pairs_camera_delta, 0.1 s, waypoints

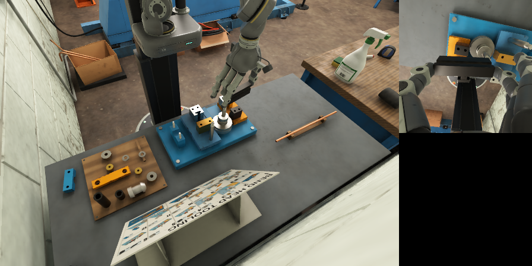R 147 -169 759, -1 59 81, -81 47 -35, 103, tips 0 -67 176, 30 95 176, 0 59 179, -30 95 176. Base. Camera 729, 2 -59 -81

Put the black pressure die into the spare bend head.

position x=-101 y=-4 z=-36 rotation rx=-0.3 ry=+1.6 rz=+3.4 grip=-15 thumb thumb_x=+0 thumb_y=+30 thumb_z=-1 index index_x=+0 index_y=+0 index_z=+0 middle middle_x=+0 middle_y=-44 middle_z=-8 ring ring_x=+0 ring_y=-1 ring_z=+0 | base forward=+0 left=+0 turn_left=+0.0
